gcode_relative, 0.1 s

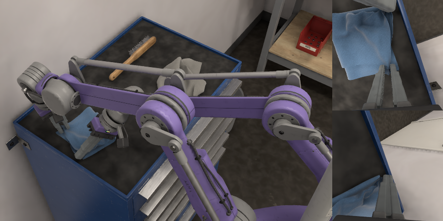R 293 523 986, -15 67 -73, -20 70 69, 0. L 406 570 980, 7 -13 -99, -46 88 -15, 12. Camera -391 416 1974, 63 -13 -77, -18 -98 2

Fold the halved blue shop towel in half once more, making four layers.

T1 G91 G1 X0.8 Y-1.5 Z-0.7
T2 G91 G1 X0.0 Y0.0 Z0.0 A0.0 B0.0 C0.0 S8.2
